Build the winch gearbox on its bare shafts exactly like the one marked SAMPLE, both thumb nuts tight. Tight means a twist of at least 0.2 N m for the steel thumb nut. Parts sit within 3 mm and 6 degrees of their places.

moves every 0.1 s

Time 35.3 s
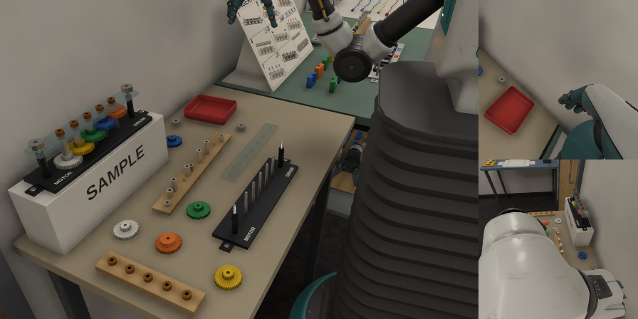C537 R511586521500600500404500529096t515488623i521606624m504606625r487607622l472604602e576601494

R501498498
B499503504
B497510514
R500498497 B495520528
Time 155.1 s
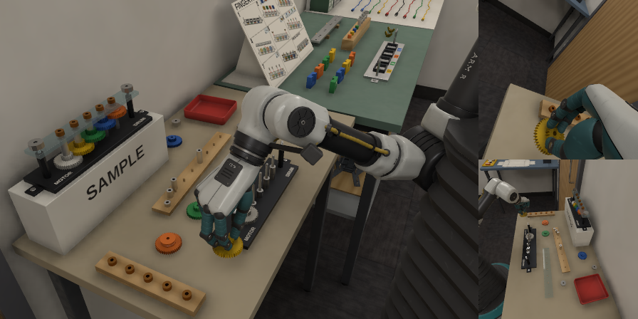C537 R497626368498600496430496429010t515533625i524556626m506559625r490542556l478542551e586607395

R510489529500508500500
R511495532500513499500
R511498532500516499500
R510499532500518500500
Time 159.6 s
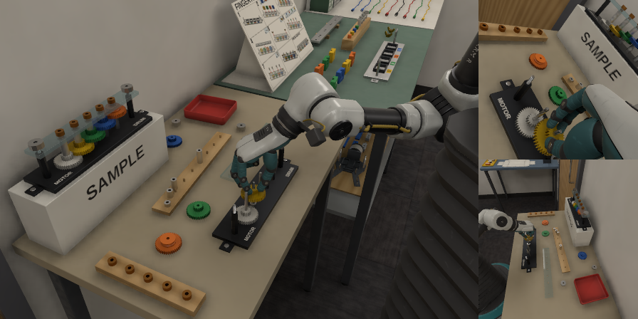C537 R509637411496600497401496491010t516532625i525557626m507559626r490542558l478541552e610607433

R500504499
R500504500
R500503500
R501503500
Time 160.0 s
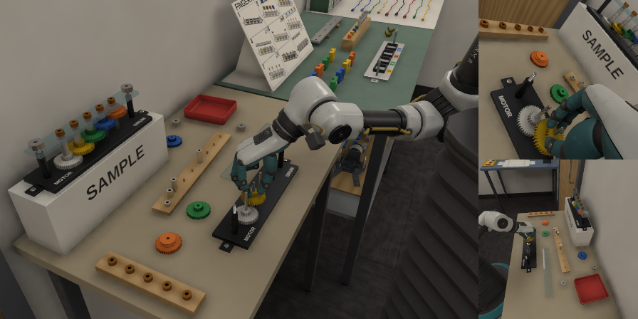C537 R509639411496600497401496491010t516532625i525557626m507559626r490542558l478541552e611607433

R501504499
R501504499
R500504499
R500503499
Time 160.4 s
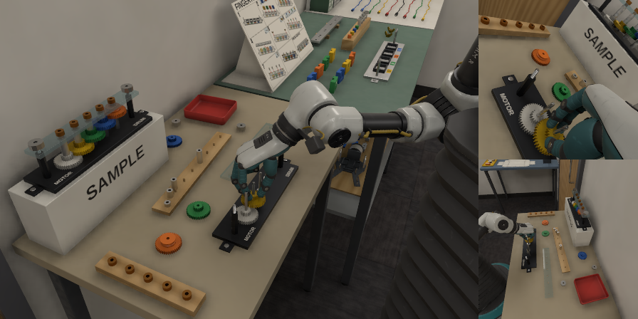C537 R509641411496600497401496491010t516533625i525557626m507559626r490542558l478541552e612607433

R501503499t499507498m500497499l501500501
R501503499
R501504499
R500504500
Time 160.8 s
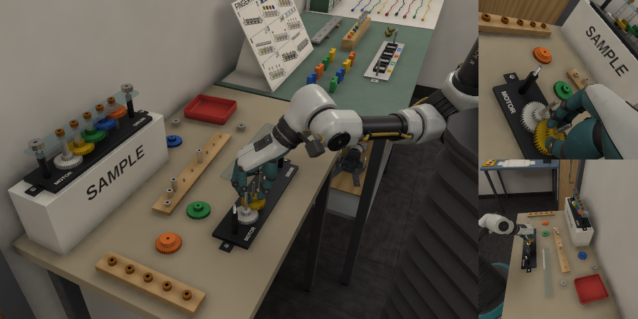C537 R509643411496600497401496491010t515533624i525557626m507559626r490542558l479541553e612607432

hold
R500499499t500508497m500496498
Rr500500499l500500499
R500499499t500508498
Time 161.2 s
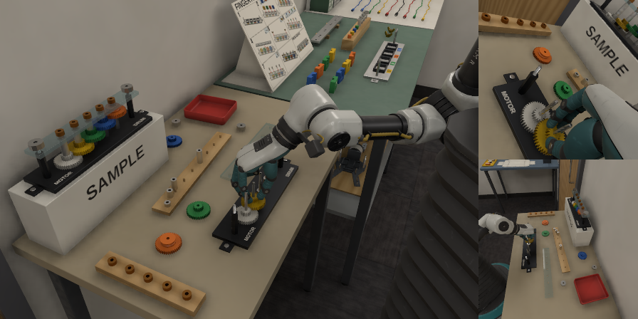C537 R509643411496600497401496491010t515533624i525557626m507559626r490542558l478541553e612607432

hold
hold
hold
Rt500506498i499497499m500497499
R500499500t500502500i500499500m500499500
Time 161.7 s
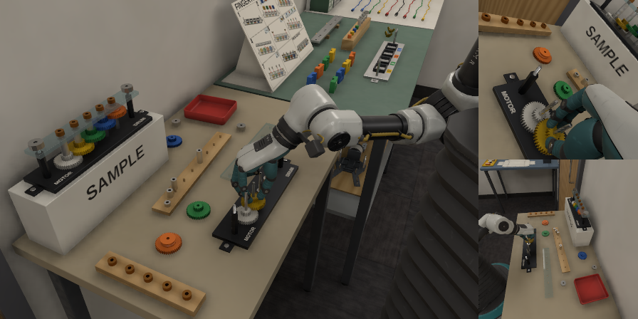C537 R509642411496600497401496491010t515533624i525557626m507559626r490542558l478541552e612607432

Rt500499500i500501500m500501500
Rt500497500i500503500m500503500
Rt500495500i500505500m500505500
Rt500491500i501512499m500509499r500498503l500499503
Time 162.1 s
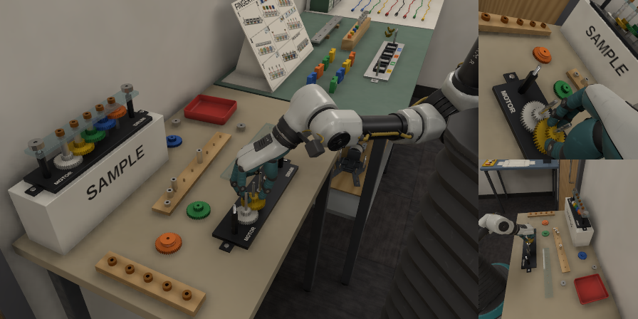C537 R509643411496600497401496491018t515529624i525561626m507563626r490542558l478541552e612607432

Rt500494500i499511499m500507499r500498504
Rt500495500i499506500m499504500r500497504
Rt500501500i499500500m499500500r500498503l500500502
Rr500500502
Rm500499500r500500502l501500502
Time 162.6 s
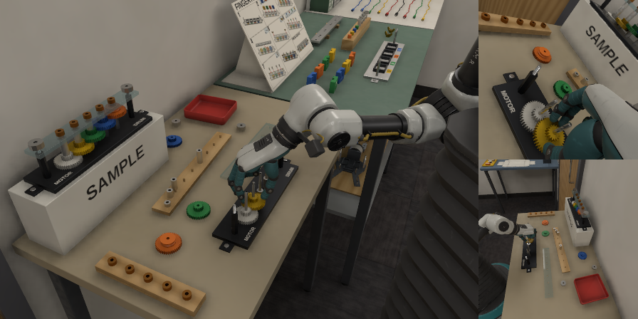C537 R509643411496600497401496491028t515525625i524568625m506568625r490539563l478540556e612607432

Rr500500502
Rr500500502l501500502
hold
Rr500501501l500500502
Rr500501501
R500497499
R500494499
R500487498
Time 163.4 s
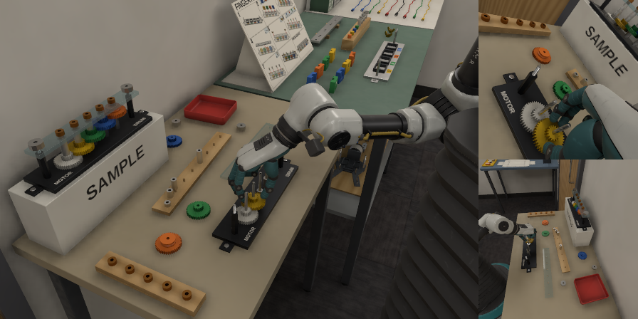C537 R509642411496600497401496491027t516526625i524568625m506568626r490540566l479540559e612607432

R500479498l500499500
R499472498
R498467498
R490470498500502500500
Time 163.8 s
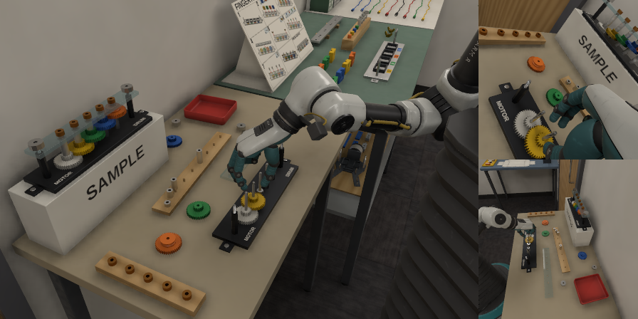C537 R509632410496600497401496491027t515526625i524568625m506568626r490540566l478539559e609606435

R476480497501503500500
R464493496501504499500
R456500495500504499500
R456505496500504500500
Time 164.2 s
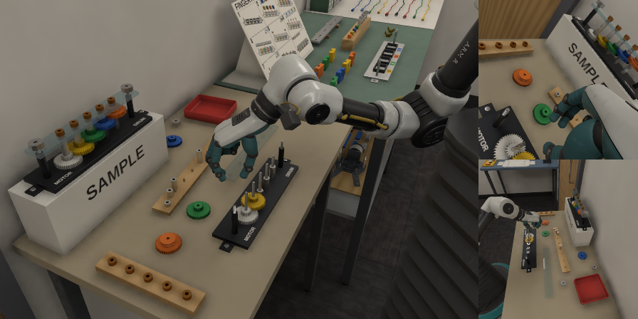C537 R496627410497600498400497496027t515526625i524568625m506568626r490540566l478539559e595607428

R458508497501504501500
R466514497501504501500
R475521497500504500500
R485526498500503500500
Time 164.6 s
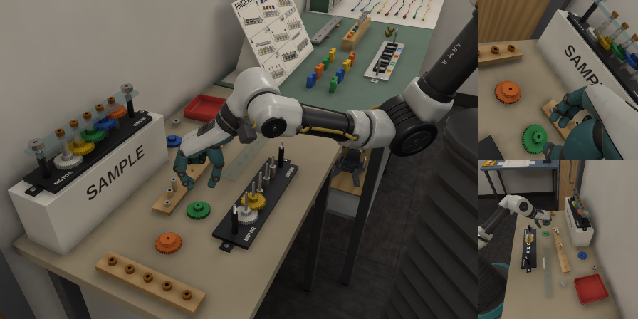C537 R481633409497600498400497501027t515526625i524568625m506568626r490540566l478539559e583606420

R494526499
R500521500
R502514500
R502507500
